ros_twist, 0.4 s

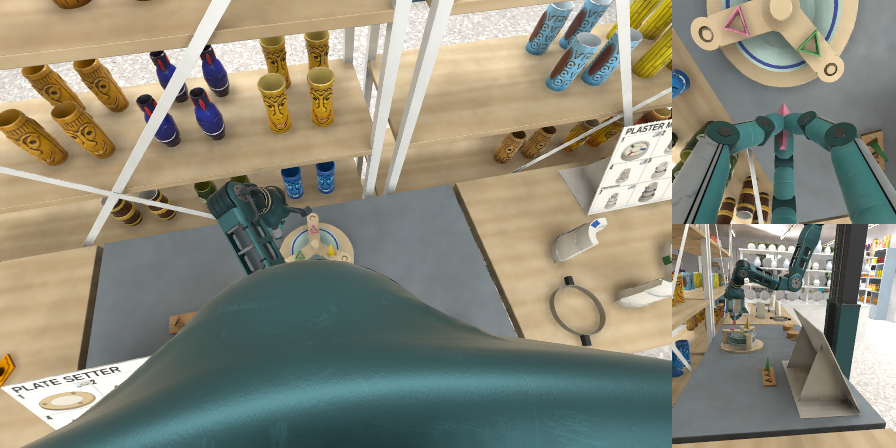R 472 85 191, 0 0 -100, -66 75 0, 2, tips 0 -8 152, 6 4 152, -11 6 152. Base. Camera 92 -10 932, 44 -8 -89, -17 -99 0

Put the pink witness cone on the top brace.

twist: {linear: {x: 0.046, y: -0.192, z: 0.002}, angular: {x: 0.00, y: 0.01, z: -0.52}}
gripper: {position: 0.000}
thumb: {thumb_x: 0.000, thumb_y: 0.002, thumb_z: -0.002}
index: {index_x: -0.002, index_y: -0.002, index_z: 0.000}
middle: {middle_x: 0.003, middle_y: -0.005, middle_z: -0.002}
cmd_vel: {linear: {x: 0.000, y: 0.000}, angular: {z: 0.000}}
